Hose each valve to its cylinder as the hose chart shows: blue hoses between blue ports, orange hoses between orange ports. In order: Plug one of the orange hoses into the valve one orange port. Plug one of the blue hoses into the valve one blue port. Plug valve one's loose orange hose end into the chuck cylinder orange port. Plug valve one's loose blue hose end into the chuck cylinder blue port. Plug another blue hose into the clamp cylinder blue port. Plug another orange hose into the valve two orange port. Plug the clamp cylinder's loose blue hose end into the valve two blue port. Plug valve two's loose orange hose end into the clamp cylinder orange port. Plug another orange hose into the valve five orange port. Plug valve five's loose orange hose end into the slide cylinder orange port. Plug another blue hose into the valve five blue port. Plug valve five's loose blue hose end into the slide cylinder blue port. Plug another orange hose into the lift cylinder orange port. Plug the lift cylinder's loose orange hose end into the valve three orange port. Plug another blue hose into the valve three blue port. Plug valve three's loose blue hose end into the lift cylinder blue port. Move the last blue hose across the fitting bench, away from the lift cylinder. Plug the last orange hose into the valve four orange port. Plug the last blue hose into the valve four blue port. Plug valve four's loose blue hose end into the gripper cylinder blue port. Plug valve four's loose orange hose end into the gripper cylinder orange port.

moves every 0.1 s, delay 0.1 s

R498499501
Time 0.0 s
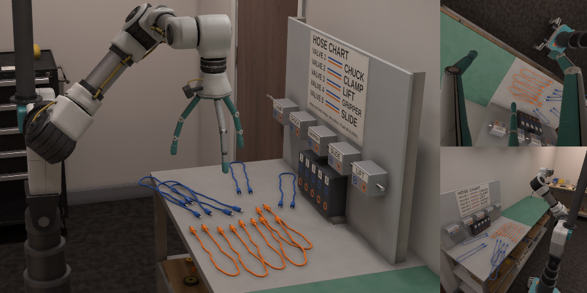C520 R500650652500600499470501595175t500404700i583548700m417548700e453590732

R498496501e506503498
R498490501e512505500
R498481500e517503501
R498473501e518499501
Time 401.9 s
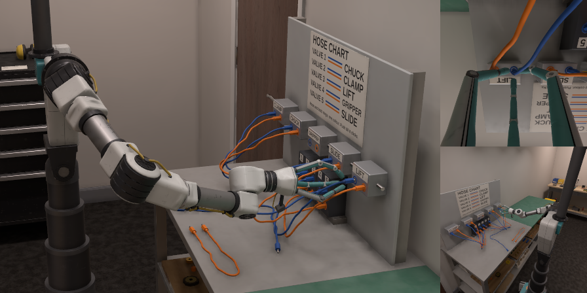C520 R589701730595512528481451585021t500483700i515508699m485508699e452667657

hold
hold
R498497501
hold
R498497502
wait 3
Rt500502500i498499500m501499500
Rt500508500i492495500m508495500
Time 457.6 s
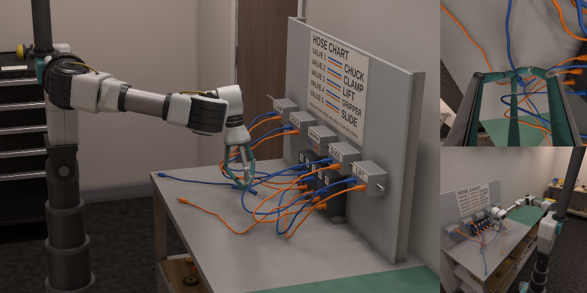C520 R525728784518597484596479482003t500496698i513505698m495504698e493642707

R538491498500466499500e498492489
R537493498500466499500e498493490
R537493497500466499500
R537493497500466500500
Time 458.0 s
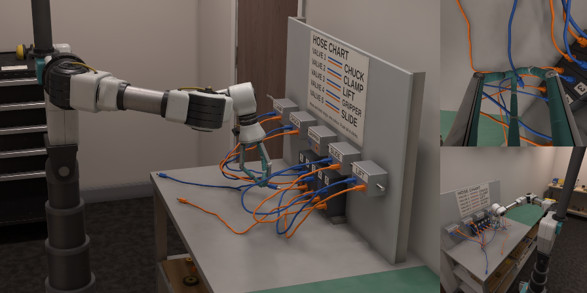C520 R539725783523597492595479521003t500496698i513505698m495504698e492638703

R537493497500466500500
R537495498500468500500
R536498499501472499500
R534503502501478499500
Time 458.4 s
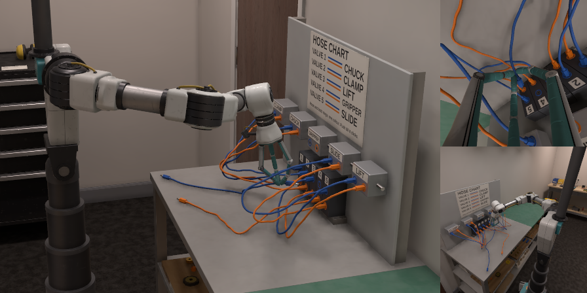C520 R553723782524597501580480557003t500496698i513505698m495504698e492637701

R530508504500486499500
R524511506500492499500e505505518
R517510506
R510506504
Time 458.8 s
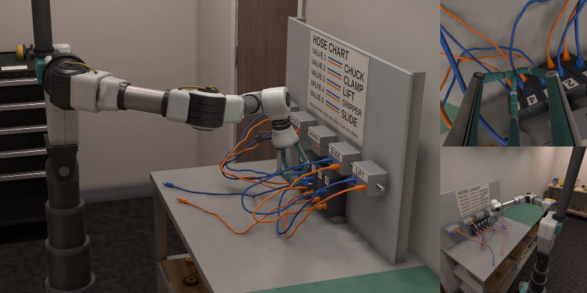C520 R564726784523597507567479572003t500496698i513505698m495504698e493638705

R504502502
hold
hold
hold
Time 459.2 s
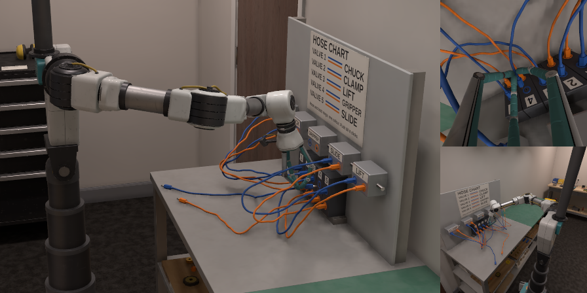C520 R567728784524597507566479572003t500496698i513505698m495504698e493639708

R501498502500497500500
R504498503500493499500
R506499504500490498500
R506499503500490498500
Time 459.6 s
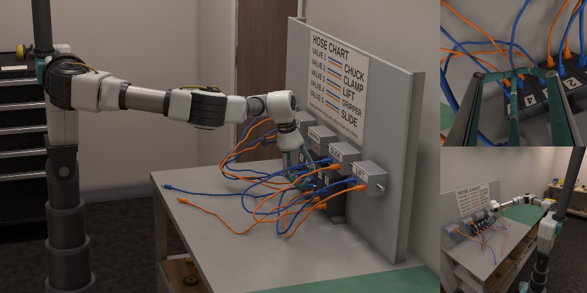C520 R568727785524597508563478574003t500496698i513505698m495504698e493639708

R504499502500493499500
R501498501500496499500
hold
hold
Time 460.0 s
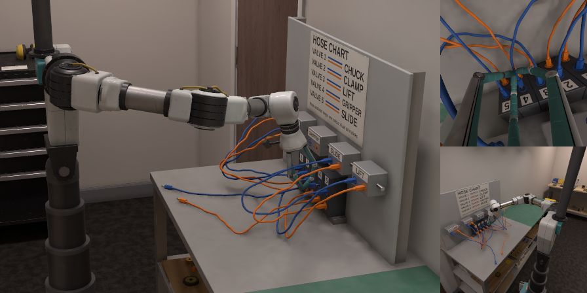C520 R570728785524597510556477580003t500496698i513505698m495504698e493639708

hold
R499499501
hold
hold
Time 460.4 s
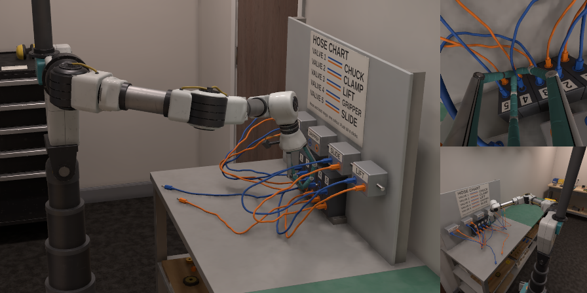C520 R570728785525596511555477580003t500496698i513505698m495504698e493639708

hold
hold
hold
hold
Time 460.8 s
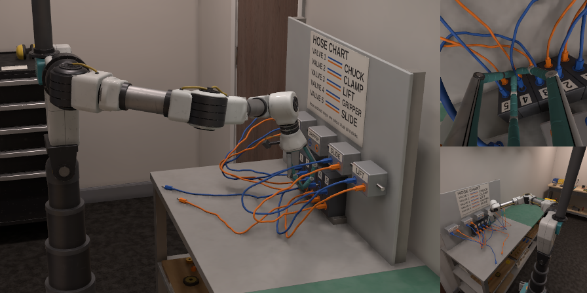C520 R570728785525596511555477580003t500496698i513505698m495504698e493639708

hold
R500500501
R501501502
R502502502
R502502502
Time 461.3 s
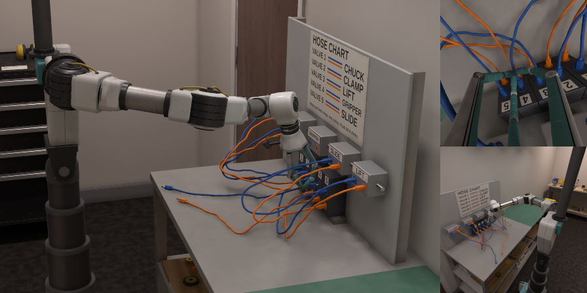C520 R570728786525596511555477580003t500496698i513505698m495504698e494640709

R502502501t500503499
R503501501
R503499501
R504496502
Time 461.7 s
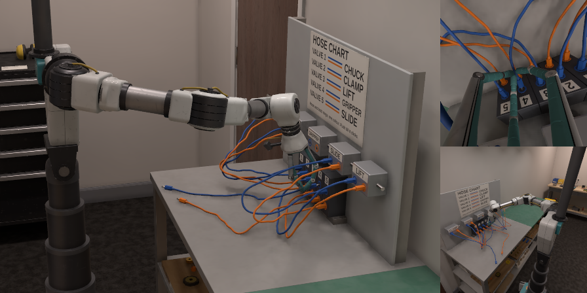C520 R571729786524596510555477580003t500495699i513504698m496503697e494640710

R505494501
R506494501
R505496501i498499499
R505497502500500500500
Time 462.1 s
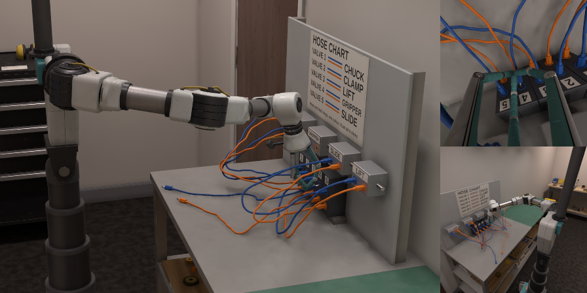C520 R573728786524596511555477580000t500495699i508503696m496504697e494640711

hold
hold
hold
hold
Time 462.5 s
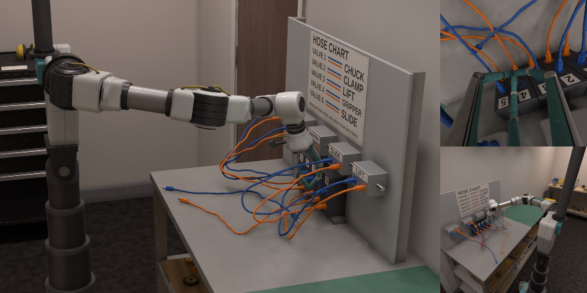C520 R575728787524596511555477580000t500495699i508503696m496504697e494640713

hold
hold
hold
hold
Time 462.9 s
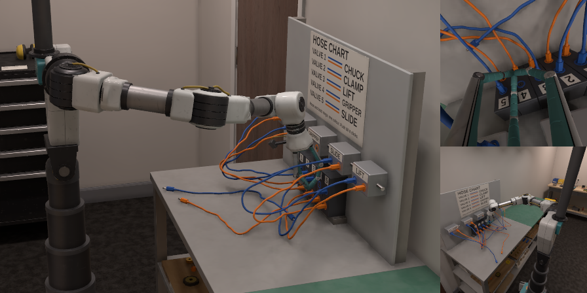C520 R575728786524596511555477580000t500495699i508503696m496504697e494640713

hold
hold
Rt500498501i513509504m499500502
hold
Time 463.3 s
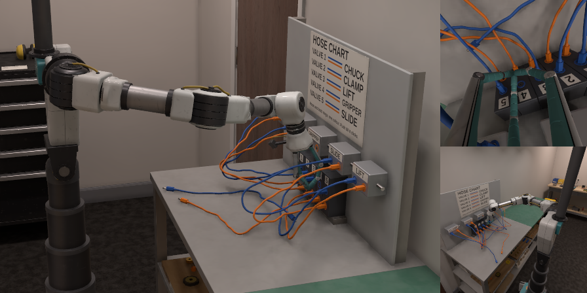C520 R575728786524596511555477580000t500495699i508503696m496504697e494640713

Ri513509503
Rm500499500
hold
hold
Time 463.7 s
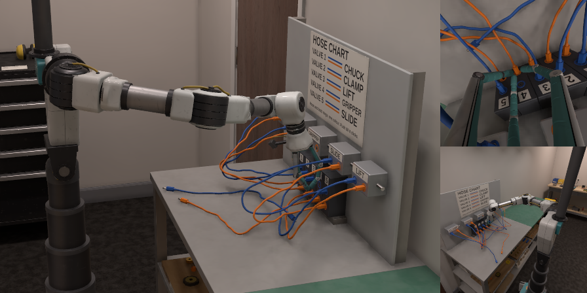C520 R575728786524596511555477580014t500493700i522513700m494504699e494640713

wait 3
R498497499
R498495497500500499500
R495489496500499497500
R491483497501499496500
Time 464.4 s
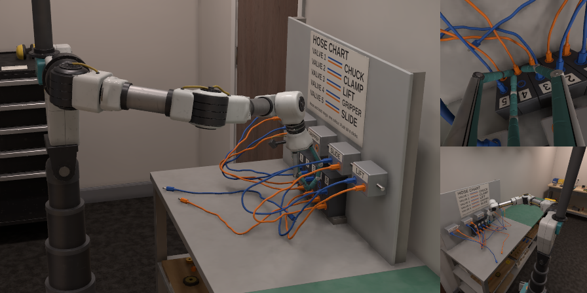C520 R575727786525596511555477580014t500493700i523513700m494504699e494640712

R485474498501499494500e496487477
R480466500501499494500
R476459503501497493500
R472457505501496492500
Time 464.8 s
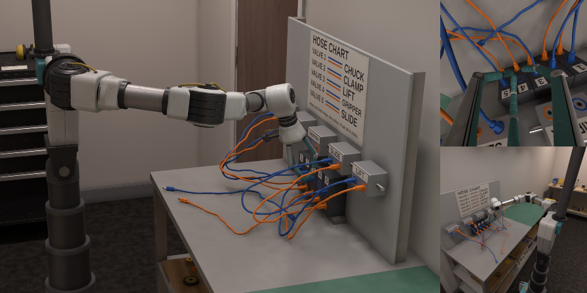C520 R570718785531594512552472581014t500493700i523513700m494504699e493636705

R466462507501491491500
R461470508501485491500
R454482508501478491500
R450490509501472491500e484500464
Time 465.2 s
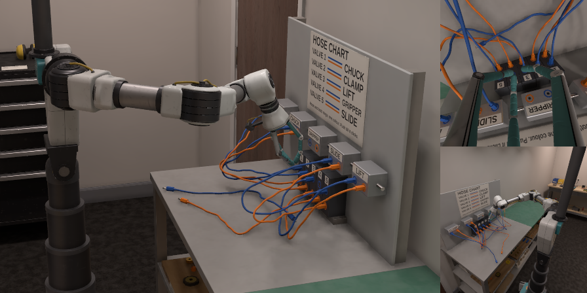C520 R559706788539590518539466586014t500493700i523513700m494504699e490632695

R447497510502469492500e482501463
R446500512502468493500
R447504513502468494500
R448506515502468495500
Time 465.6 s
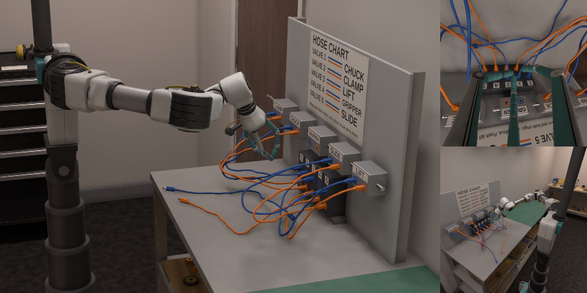C520 R542705792539586533503463593014t500493700i523513700m494504699e484632683

R450507516502468497500
R451508517502468498500
R452510519501469500500
R453511520500469501500e501495501
